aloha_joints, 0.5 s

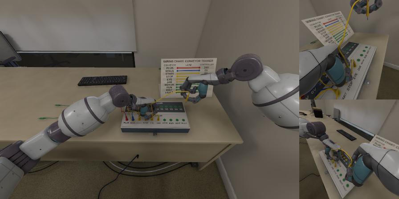R joints 66 58 -29 121 83 -72 19, 614 -186 239, -20 31 -93, 82 57 1, 0, tips 25 43 133, 27 68 135, 9 56 79. L joints 69 39 -53 115 62 -61 23, 623 -18 85, -21 -29 -93, -75 66 -4, 0, tips 23 -45 133, 28 -70 136, 9 -56 79. Torso joints 414. Base. Head 0 45. Camera 225 0 628, 71 0 -71, 0 -100 0
[1.206, 0.684, -0.924, 1.999, 1.083, -1.060, 0.395, 0.00, 0.023, -0.045, 0.133, 0.028, -0.070, 0.136, 0.009, -0.056, 0.079, 1.148, 1.007, -0.508, 2.117, 1.457, -1.250, 0.329, 0.00, 0.025, 0.043, 0.133, 0.027, 0.068, 0.135, 0.009, 0.056, 0.079, 0.414, 0.000, 0.000, 0.000, -0.001, 0.787]

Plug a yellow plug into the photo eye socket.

[1.207, 0.684, -0.927, 2.006, 1.076, -1.069, 0.403, 0.00, 0.027, -0.062, 0.124, 0.031, -0.053, 0.125, 0.009, -0.055, 0.079, 1.093, 1.031, -0.503, 2.105, 1.446, -1.209, 0.296, 0.00, 0.027, 0.060, 0.125, 0.031, 0.052, 0.125, 0.009, 0.056, 0.079, 0.414, 0.000, 0.000, 0.000, 0.000, 0.787]
